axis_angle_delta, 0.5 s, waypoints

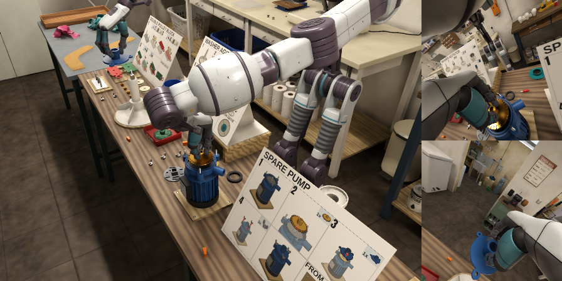R 784 -379 358, 7 0 -100, 100 0 7, 23, tips 21 37 153, 34 80 155, 8 80 154. L 779 181 213, -6 -3 -100, 91 41 -7, 10, tips 21 -39 153, 34 -68 155, 9 -71 154. Base. Camera 1249 901 879, -47 -66 -59, -81 59 -2

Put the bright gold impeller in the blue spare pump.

right position: 0.0 0.0 0.2; rotation: -0.30 0.95 -0.01 0.2; gripper: 0.7; thumb: 0.3 2.7 -0.9; index: -0.3 -1.7 -0.6; middle: 0.0 -1.2 -0.4
left position: 0.0 -0.2 -0.1; rotation: -0.01 0.02 -1.00 6.4; gripper: 0.0; thumb: 0.2 -1.8 -0.5; index: -0.3 1.0 -0.4; middle: -0.1 0.9 -0.4
base: 0.0 0.0 0.0
